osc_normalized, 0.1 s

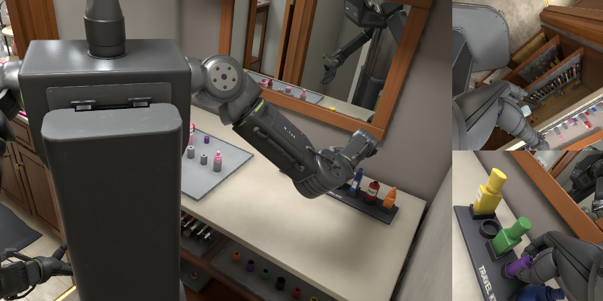R 211 -710 900, 0 -2 -100, 88 -48 1, 17, tips 13 23 104, 20 53 105, 6 53 105, -8 35 47, -18 35 42. L 146 114 815, 64 -73 22, -5 25 97, 81, tips 13 10 103, 18 -89 104, 3 -90 105, -11 -90 102, -24 -88 86. Base. Camera -620 -2 1621, 78 -28 -56, -28 -96 8

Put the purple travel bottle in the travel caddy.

[-0.001, -0.001, -0.015, 0.000, 0.000, 0.000, 0.95, 0.000, 0.000, 0.000, 0.000, 0.000, 0.000, 0.000, 0.000, 0.000, 0.000, 0.000, 0.000, 0.000, 0.000, 0.000, 0.000, 0.000, 0.000, 0.000, 0.000, 0.000, -1.00, 0.000, 0.000, 0.000, 0.000, 0.000, 0.000, 0.000, 0.000, 0.000, 0.000, 0.000, 0.000, 0.000, 0.000, 0.000, 0.000, 0.000, 0.000]
